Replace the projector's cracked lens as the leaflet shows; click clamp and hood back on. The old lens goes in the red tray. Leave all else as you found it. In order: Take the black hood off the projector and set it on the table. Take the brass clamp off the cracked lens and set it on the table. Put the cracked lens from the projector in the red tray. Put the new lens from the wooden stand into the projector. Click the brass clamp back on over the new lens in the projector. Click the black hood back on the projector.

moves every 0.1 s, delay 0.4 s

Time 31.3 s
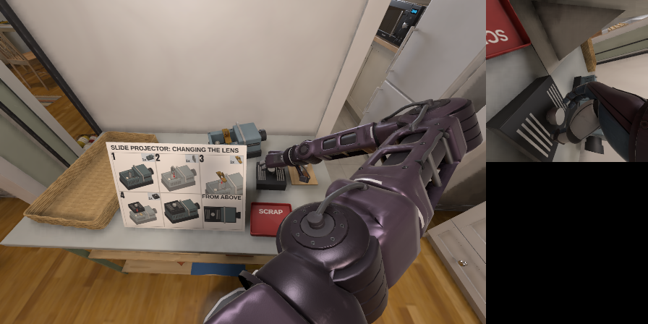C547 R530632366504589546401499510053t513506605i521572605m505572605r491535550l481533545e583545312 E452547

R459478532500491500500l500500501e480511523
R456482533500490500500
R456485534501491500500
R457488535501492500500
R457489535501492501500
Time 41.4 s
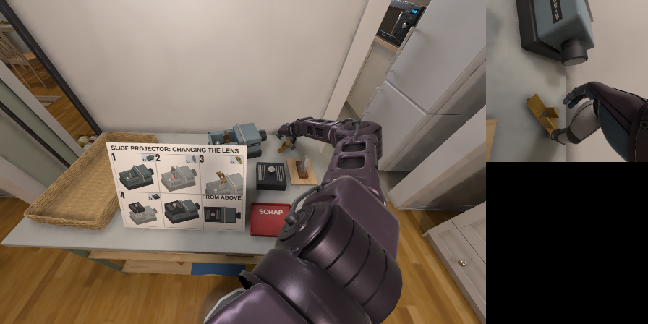C547 R553636414531589533429499570048t513509604i520569605m505569605r492534553l482533547e566566327 E452547

R458473493500481500500
R456480492500481500500
R455485492500480500500
R455488492500480500500
R455491493500481501500
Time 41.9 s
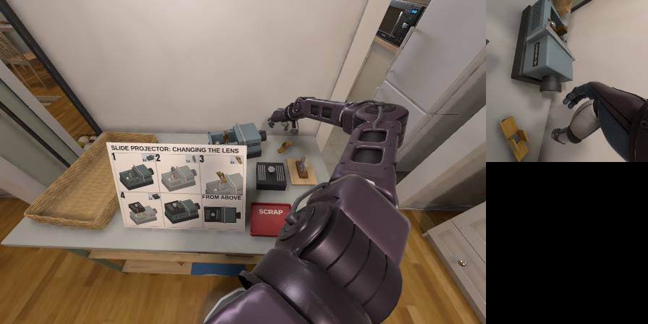C547 R540616412521589541412499548047t513510604i520569605m505569605r492534555l482533550e570554325 E452547

R453493493500481501500
R452496492499481500500
R449498492500481500500
R448500491500481500500
R449501492500483500500
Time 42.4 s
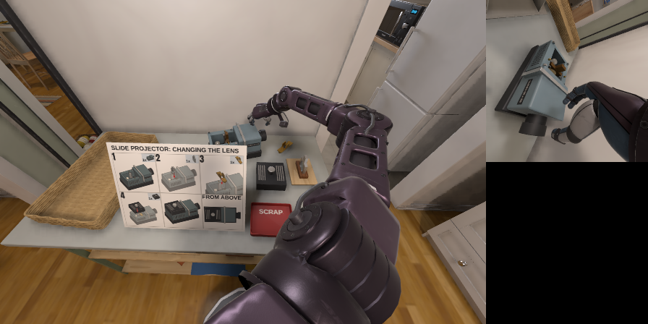C547 R518610409507589545401499517047t513510604i520569605m505569605r492534555l482533550e566560328 E452547

R453501493500485500500e465509511
R463502494500490500500
R473502495501493500500
R485501497
hold
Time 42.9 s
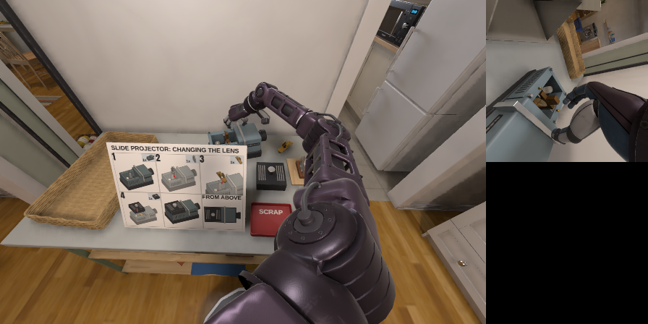C547 R493610406492589545401499485047t513510604i520569605m505569605r492534555l482533550e551569334 E452547

R499499499500500500500
hold
hold
hold
hold
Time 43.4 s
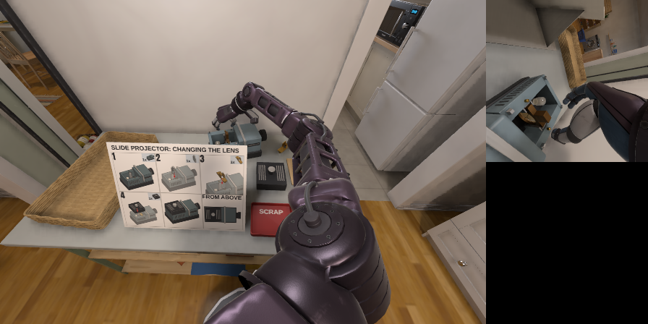C547 R483610405489589544403499477047t513510604i520569605m505569605r492534555l482533550e542571336 E452547

R501500499
R502500499
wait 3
R500508498
R500516498
R500521498500499500500
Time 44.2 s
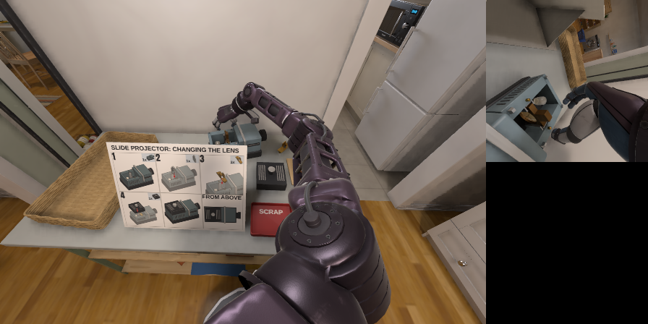C547 R483611405489589544403499477047t513510604i520569605m505569605r492534555l482533550e542571336 E452547

R500519498
R500516497
R500512498
R500507498
hold
hold
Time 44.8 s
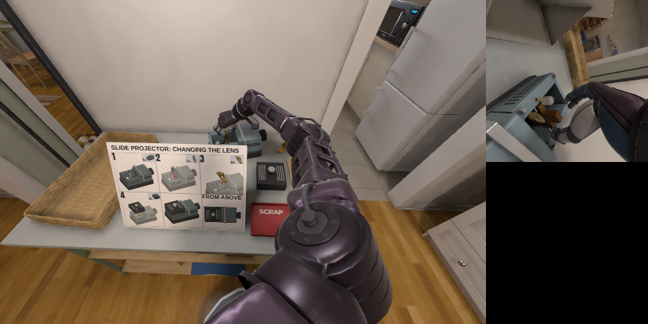C547 R484618405488589544403499476047t513510604i520569605m505569605r492534555l482533550e541574336 E452547

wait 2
Rt500505500i500495500m500495500
hold
R500499499t500505500i500495500m500495500
Rt500504500i500495500m500495500
Rt500504500i500495500m500495500
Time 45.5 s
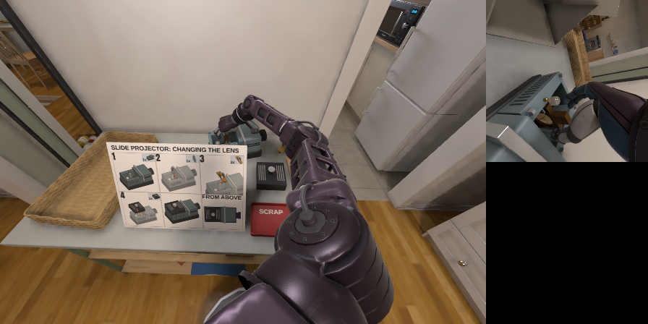C547 R483621404488589544403499476047t513510604i520569605m505569605r492534555l482533550e541576335 E452547

Rt500504500i500495500m500495500
Rt500504500i500495500m500495500
Rt500504500i500495500m500495500
Rt500504500i500495500m500495500
Rt500504500i500495500m500495500
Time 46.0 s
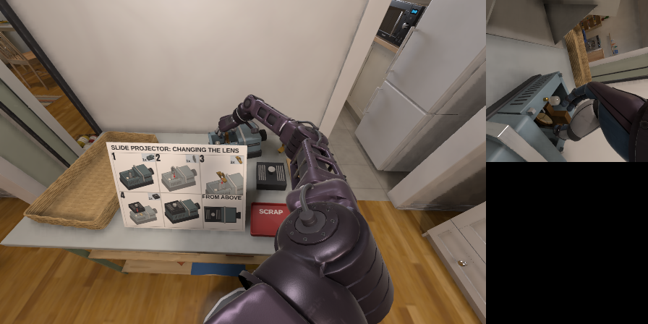C547 R484621405488589544403499476032t513516604i520561605m505561605r492534555l482533550e541576335 E452547

Rt500504500i500495500m500495500
Rt500504500i500495500m500495500
Rt500505500i500495500m500495500
Rt500505500i500495500m500495500
Rt500505500i500495500m500494500
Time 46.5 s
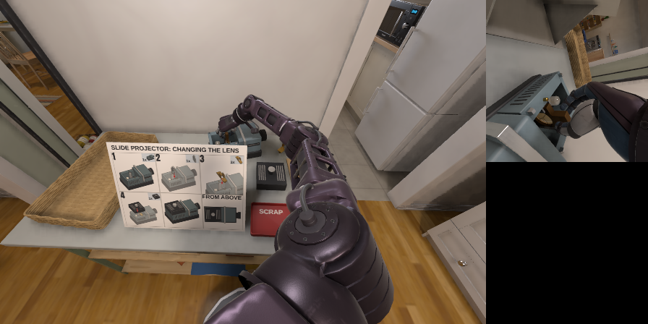C547 R483621405488589544403499476019t513522605i520553605m505554605r492534555l482533550e541576335 E452547

Rt500503499i499498499m500498499
Rt500508497i499497498m500497497r500500499l500500499
Rt501513496i498495498m499496497r500500497l500500498
Rt501513496i499494498m499495497
Rm499494497l500500498
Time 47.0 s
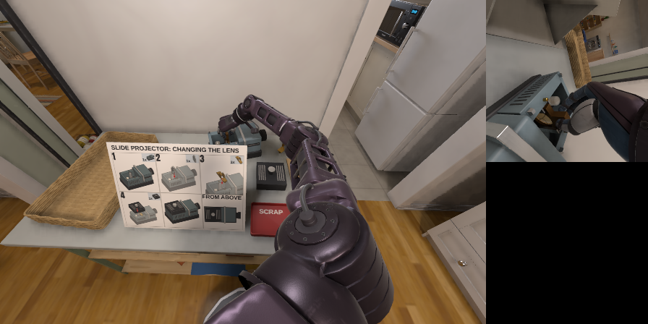C547 R483621405488589544403499476009t513526605i521547606m506547606r492534555l482533550e541576335 E452547

Rr500500498l501500498
Rr500500498
Rr500500498l500500498
R500498499
R500494499r500500498l500500498
R500488499
R500481498
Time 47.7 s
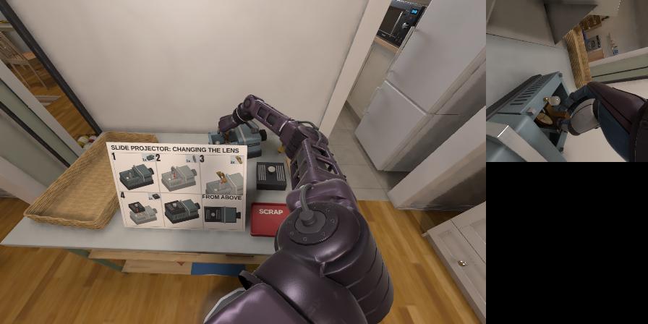C547 R484621405488589544403499476008t513527604i520548606m505548605r492534551l483533546e541576335 E452547

R500475498i498493497r500501498l500501499
R500466499
R500457499
R499451498
R499449497i499494498m500494498r499501499l500501499
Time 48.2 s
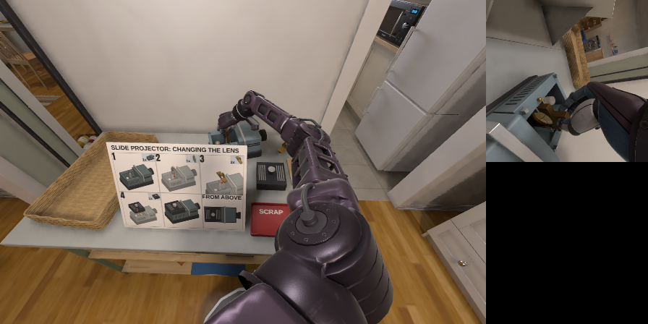C547 R484616404488589544403499476008t513527604i520548605m505548605r492533549l482533544e542574335 E452547

R500448498
R501450499
R500459499e495481504
R500469498e496483504
R500482498e499490501
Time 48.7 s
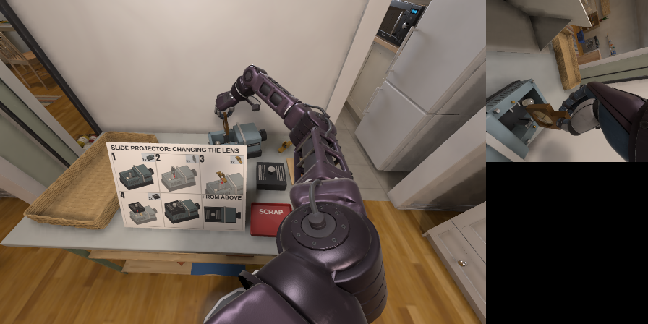C547 R483595404488589544403499476008t513527604i520548605m505547605r492535547l482535543e543567337 E452547

hold
hold
hold
hold
B500500499
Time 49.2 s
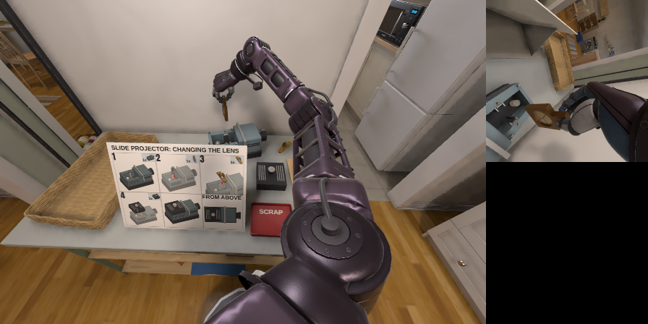C547 R484579404488589544403499476008t513527604i520548605m505547605r491535547l482535543e541559339 E452547

B498499492
B495497480
B491495464
B487493451
B484492439
B482491431
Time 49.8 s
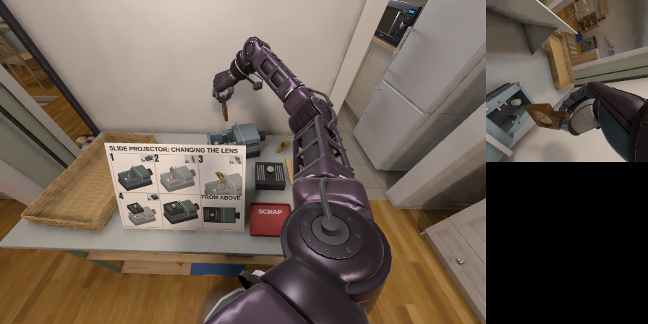C547 R484580404488589544403499476008t513527604i520548605m505547605r491535547l482535543e541559339 E452547

B481490426
B480490425
B481491427
B482491432
B484492440
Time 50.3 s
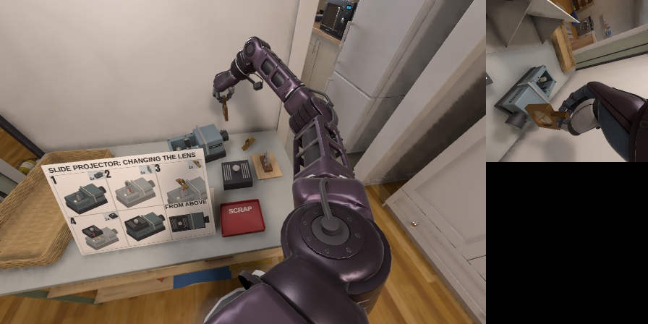C547 R484579404488589544403499476008t513527604i520548605m505547605r491535547l482535543e537559340 E452547

B487493451
B491495464
B495497479
hold
hold
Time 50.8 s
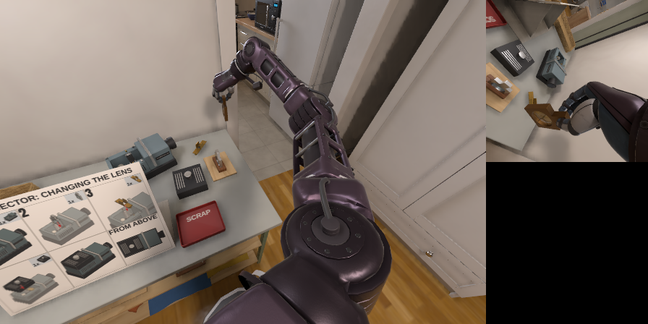C547 R483579404488589544403499476008t513527604i520548605m505547605r491535547l482535543e538559340 E452547

hold
hold
hold
hold
Rt500512496r500501500
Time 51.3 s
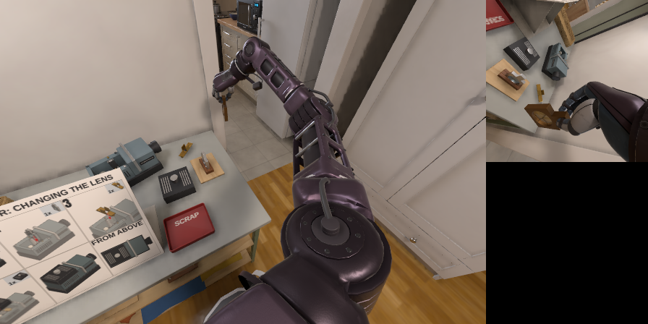C547 R484579404488589544403499476008t513527604i520548605m505547606r491535547l482535543e542559339 E452547

hold
hold
R497503490500499501500
R494507480499499502500
R491512467498498505500
R490515459497497507500
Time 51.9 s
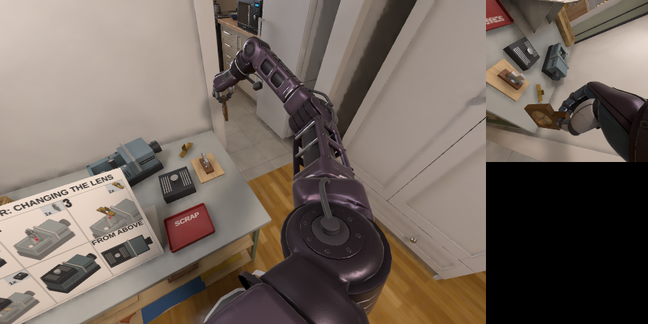C547 R484579404488589544403499476008t513527604i520548605m505547606r491536547l482535543e541559339 E452547

R488519452496495508500
R487521448495494509500
R486522445494493511500
R486521445494493512500
R486521445494493512500
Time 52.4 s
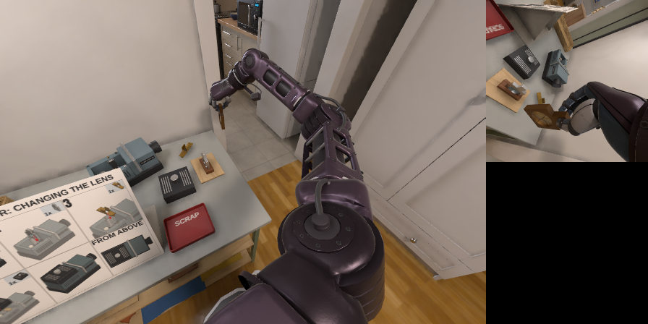C547 R480584394482589542404493474008t512527604i520547605m505547606r491536547l482535543e550562336 E452547

R486522446494493512500
R486523446494493513500
R486523447494493513500
R486524447494493512500
R485523447494493511500
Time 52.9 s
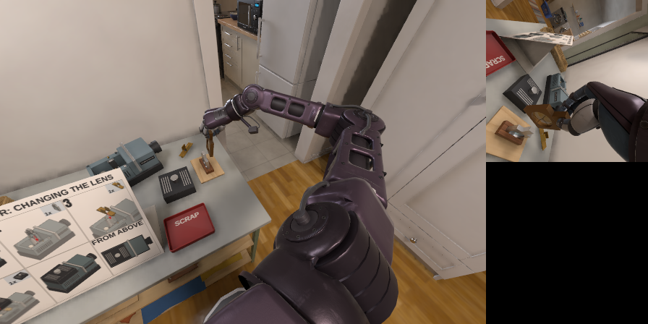C547 R473595368463587531410474465008t512527604i520547605m505548606r491536547l482535543e564560329 E452547

R485522447494493511500
R485522447495494511500
R485521450496495509500e498545487
R486519454497495508500e496543486
R489515462497496506500e496533488
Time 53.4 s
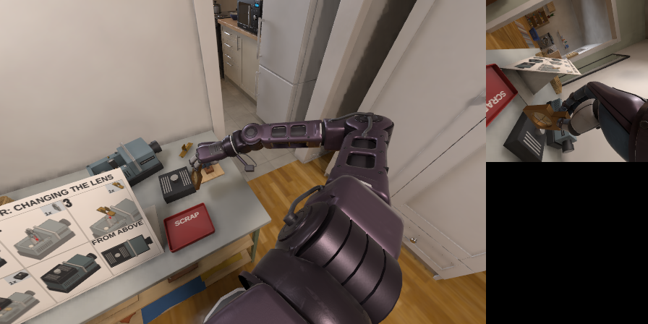C547 R465606341442580518422453459008t512527604i520547605m505548606r491536547l482535543e568562326 E452547

R491511471e496523491
R495506484499499502500e498512495
Re499505498
hold
hold
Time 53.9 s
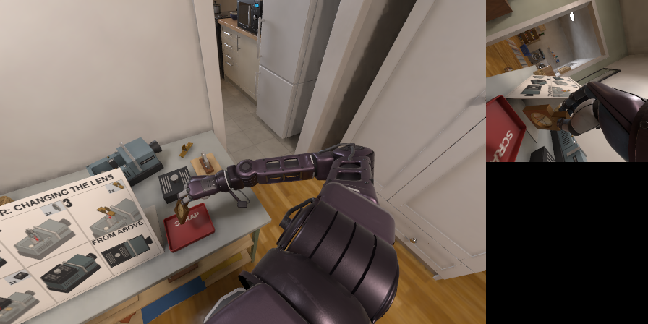C547 R458616318430571507434439457007t512527604i520547605m505548606r491536547l482535543e567580321 E452547

hold
hold
hold
R498500500t502511497m500493496
hold
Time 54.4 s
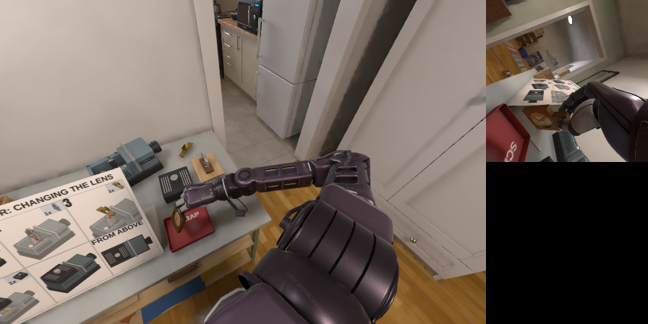C547 R457617314429570506435437457007t512527604i520547605m505548606r491536547l482535543e566583320 E452547

hold
R499500499
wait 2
R499510501498500502500
R499522503496500506500
R500534505493500509500e496556456
R502537505493500510500
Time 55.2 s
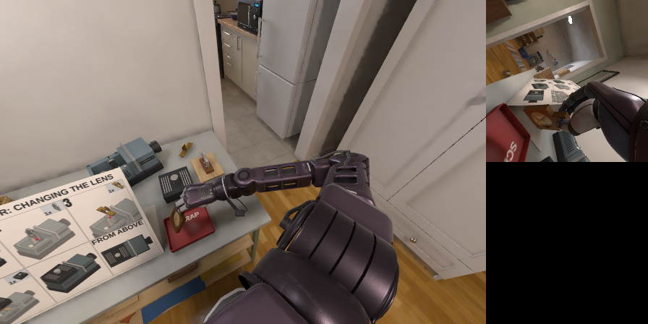C547 R457618314429570506435437457008t513527604i520547605m506547605r491536547l482535543e566584320 E452547

R505534505495500507500
R506528504
R505520504
R504514503
R503509502500500500500
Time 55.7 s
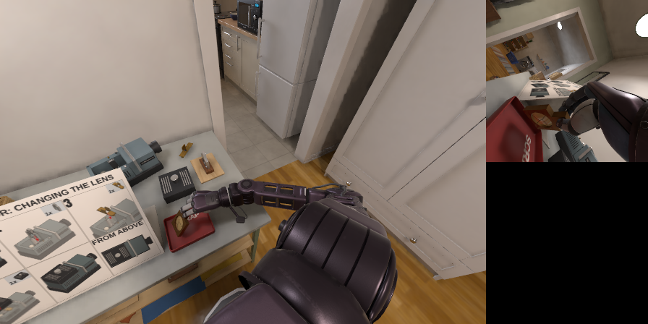C547 R457631316421561500444426462008t513527605i520547605m506547605r491536547l482535543e564602307 E452547

R501507502
R500504501t501513495i499495498m499496498
hold
hold
hold
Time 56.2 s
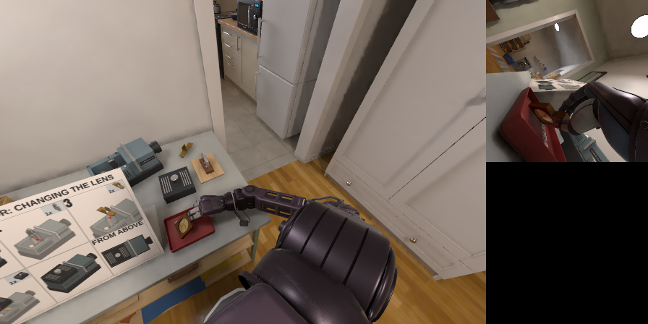C547 R459639318420559499445425463008t513526605i520547605m506546604r491536547l482535543e562608300 E452547

R499501499t500510498i500496499m500498500
Rt500503500i500499500m500499500
R499501500t500499500i500501500m500501500
R500501500t500497500i500503500m500503500
R500500501t500496499i500505500m500506500e500503496
R501499501t499488499i500516500m500516501r500500503l500499503e500504495
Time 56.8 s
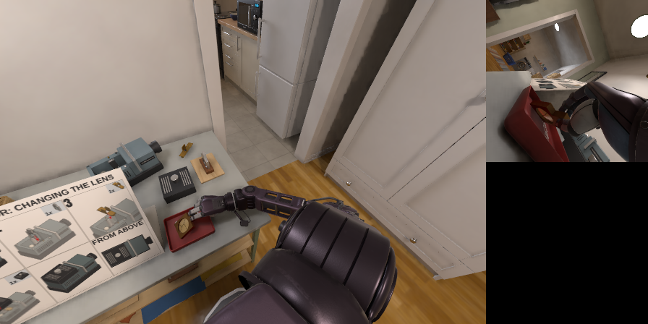C547 R459640318420559499445425463008t514526604i520547605m505546604r491536547l482535543e561609300 E452547

R503497502t499490500i500513500r500499503
R506496504t499494500r500498506l501498505
R508493507r500499503l500500503
R509488507r500500503
R507477506500500499500t500502500r500500502l500500501
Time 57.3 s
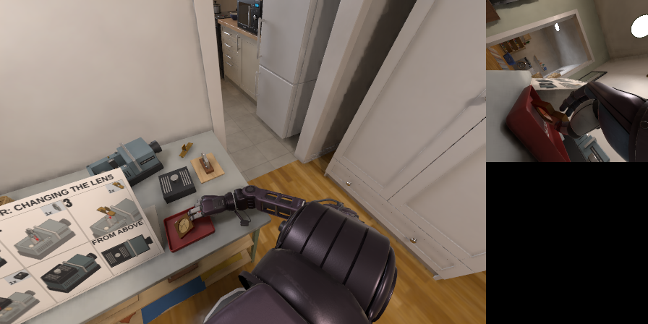C547 R460640318420560499445425463021t514520604i520554605m505553605r492536548l482535543e561610298 E452547

R504468507501501497500l500500501
R499465519505501493500r500500502
R496468534508501488500l500500501e503458543
R494477544510501485500r500500501e495454547
R494486546510502484500
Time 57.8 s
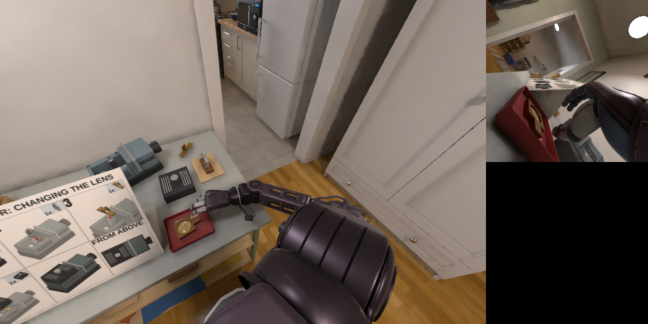C547 R464634321420560499445425463036t513514604i520563605m505563605r492534553l482534548e565606300 E452547

R494492545511502484500
R495494543511502484500
R495496541511502484500
R494497542511503483500
R494497543511503483500
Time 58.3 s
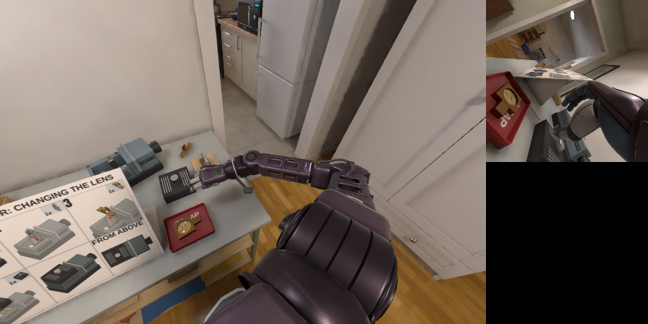C547 R463622338433574509431443456035t513515604i520563605m505563605r492534555l482534549e565588318 E452547

R494496544511502483500
R494496544510502485500
R494496543509502486500
R495496536507501489500
R496496527506501492500
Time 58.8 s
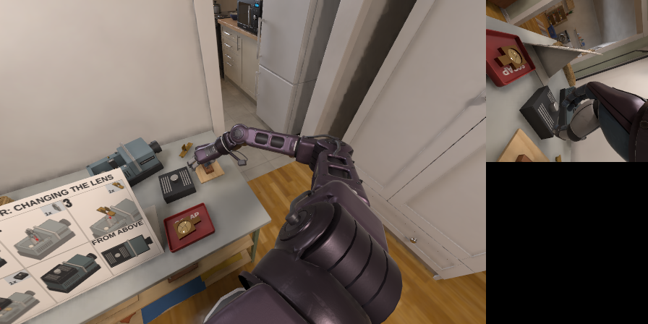C547 R462620360457586526417473451035t513515604i520563605m505563605r492534555l482534549e554579329 E452547

R498497514
hold
hold
hold
hold
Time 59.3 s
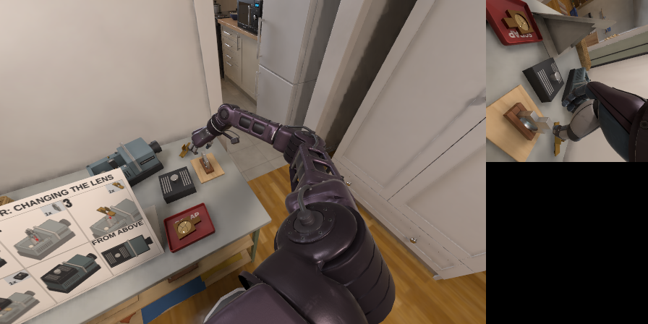C547 R460619380476589538413498451035t513515604i520563605m505563605r492534555l482534549e539578335 E452547

R500508500
R500516501
R500521500
R500520500500501500500
R500517499
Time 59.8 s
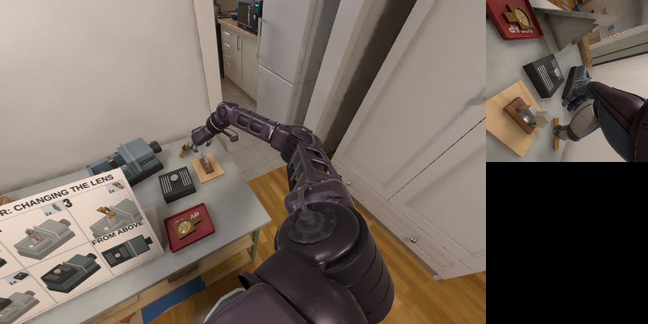C547 R460618382477589539413499451035t513515604i520563605m505563605r492534555l482534549e538578335 E452547

R500513499
hold
R500502499
hold
hold
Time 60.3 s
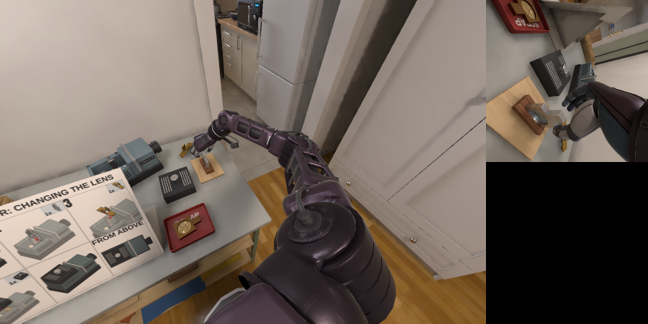C547 R460627382478589539412499452035t513515604i520563605m505563605r492534555l482534549e537582334 E452547

hold
hold
R500499498
R500498498
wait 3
Rt500505500i500495500m500495500l501499501
hold
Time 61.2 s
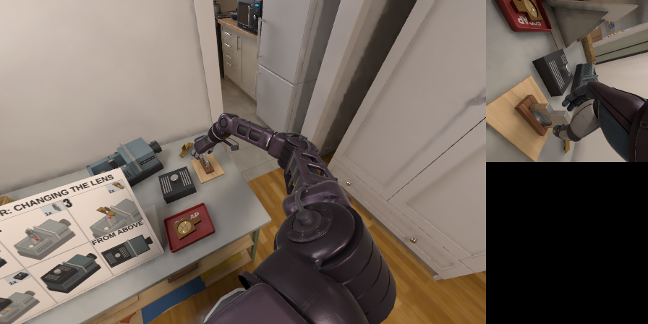C547 R460629382478589539412499452035t513515604i520563605m505563605r492534555l482534549e537583333 E452547

Rt500505500m500495500
Rt500504500i500495500m500495500
Rt500504500m500495500
Rt500504500i500495500m500495500
Rt500504500i500495500m500495500
Rt500504500i500495500m500495500
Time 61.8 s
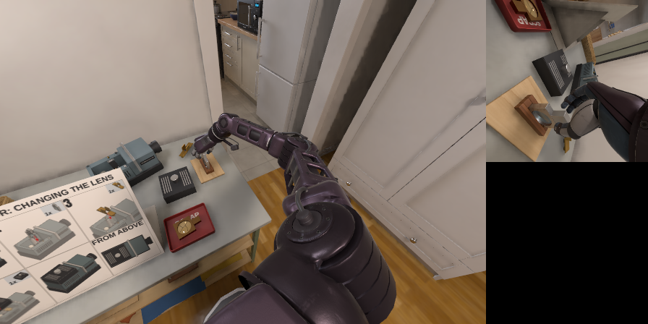C547 R460629382478589539412499452025t513520605i520558605m505558605r492534555l482533550e537583333 E452547

Rt500505500i500495500m500495500
Rt500505500i500495500m500495500
Rt499501500i500495500m500499500
Rt500503499i500499499m500498499
Rt500508498i499498499m500497498r500500499l500500499
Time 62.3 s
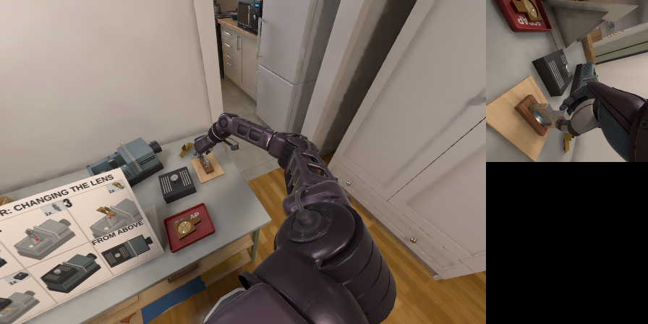C547 R460629382478589539412499452012t513526605i520551605m505550606r492534555l482533550e537583333 E452547

Rt501513496i499496498m500495497r500500497l500500498
Rt501514495i499495498m500494497
Ri499494498m500493497l501500498
Ri499493498r500500498l501500498
Rt501512496r500500498
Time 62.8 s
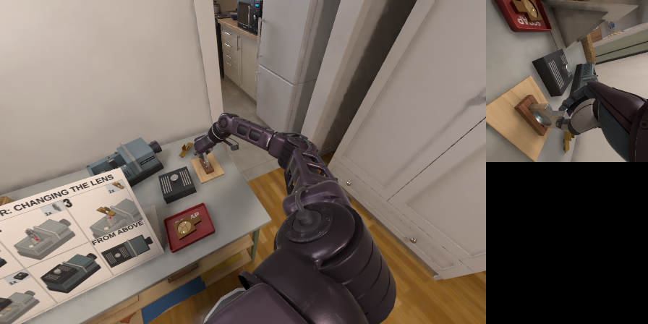C547 R460629382478589539412499452009t513527605i520548605m505548606r492534555l482533550e537583333 E452547

Rr500500498l500500498
hold
R500496499i498494498r500500498l500500498
R500491499t501511497i498495498m499494498r500500498
R501483499l500501498
R501476499500501500500i499495498m499495498r500501498e507487504
R503468501500503500500t501511497
R507460505500505500500l500501499
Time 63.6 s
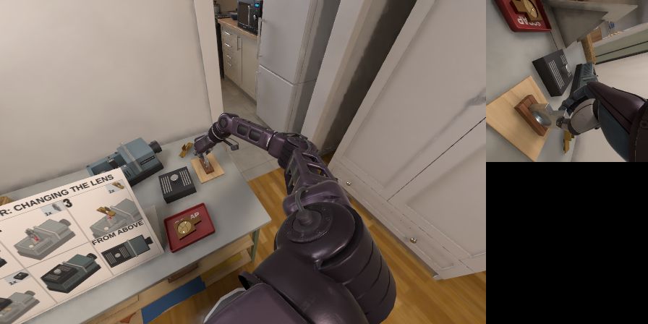C547 R460629382478589539412499452007t513528604i520548606m506548605r492534550l482533545e537582333 E452547

R513457511500506500500r499501499
R520458518500508500500
R526463525500509500500t500510497r500501499l500501500
R529468529500509500500
R530473530500509500500
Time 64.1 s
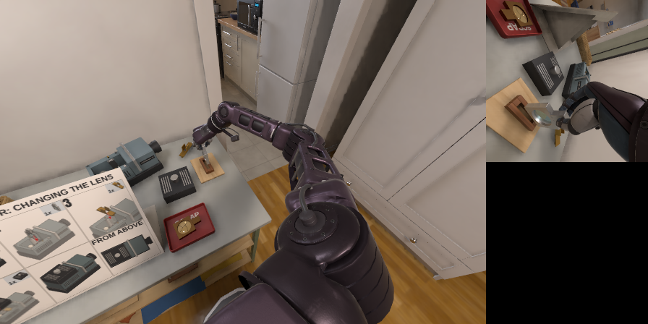C547 R462616383479589540411499455008t513528605i520548605m505548606r492535548l482534543e540576335 E452547

R530475529501509500500
R527478525501507500500
R521480519500505500500
R513485512
hold
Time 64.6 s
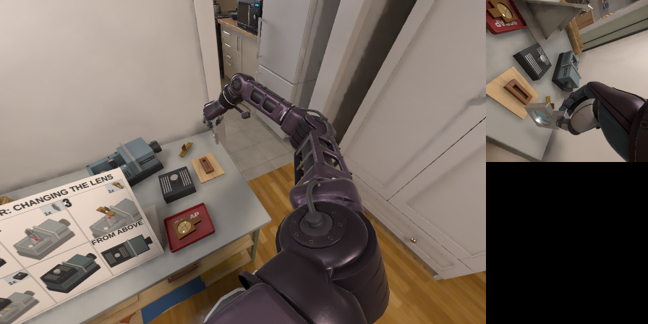C547 R475599396485589542405499468008t513528605i520548605m505548606r492536547l482535543e543568337 E452547

hold
hold
R500499499 B501501503
B503502513
B507504528
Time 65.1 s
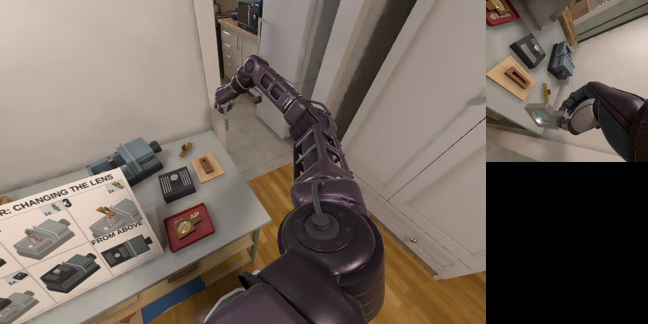C547 R484591404488589543403499476008t513528605i520548605m505548606r492536547l482535543e542564338 E452547

B511507543
B514509555
B515511564
B517512571
B518512575
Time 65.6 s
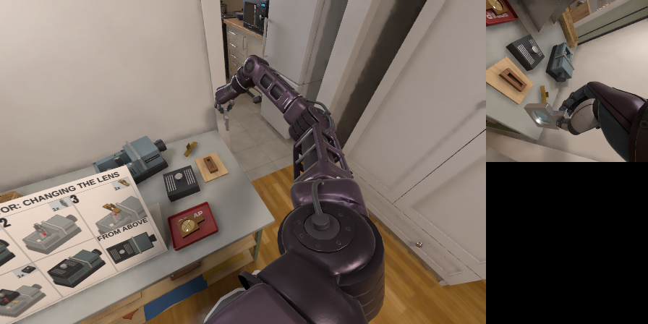C547 R484591405488589544403499476008t513528605i520548605m505548606r492536547l482535543e541564338 E452547

B518512574
B517512570
B515511564
B513509555
B510507543
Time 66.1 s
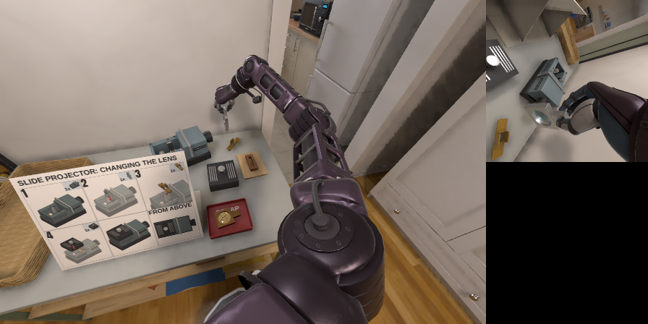C547 R484591404488589544403499476008t513528605i520548605m505548606r492536547l482535543e542564338 E452547

B507505528
B503502513
hold
hold
hold
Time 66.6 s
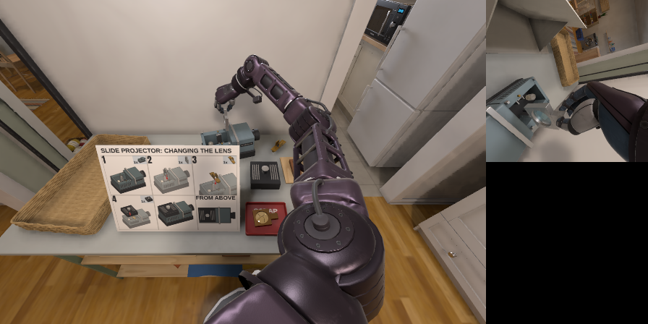C547 R484591404488589544403499476008t513528605i520548605m505548606r492536547l482535543e543564338 E452547

hold
R497508499
R497518499
R497526499
R497527499
